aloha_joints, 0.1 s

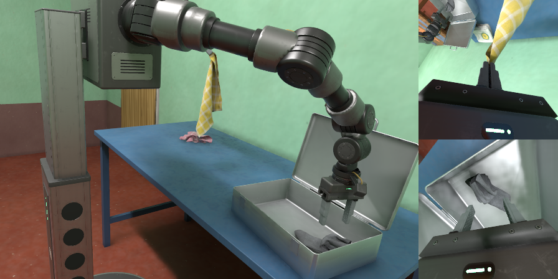R joints 78 59 -119 65 -52 11 30, 472 -596 103, 0 3 -100, -95 32 1, 64. L joints 102 44 -76 138 -62 -11 151, 474 99 506, 46 -61 -65, 64 73 -24, 2. Torso joints 878. Base. Camera -268 -1038 541, 54 79 -29, 84 -54 8
[1.784, 0.774, -1.324, 2.404, -1.086, -0.200, 2.643, 0.02, 1.367, 1.027, -2.077, 1.136, -0.900, 0.196, 0.527, 0.58, 0.878, 0.000, 0.000, 0.000]

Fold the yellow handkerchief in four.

[1.784, 0.773, -1.324, 2.404, -1.086, -0.201, 2.644, 0.05, 1.359, 1.051, -2.037, 1.204, -0.918, 0.146, 0.654, 0.56, 0.878, 0.000, 0.000, 0.000]
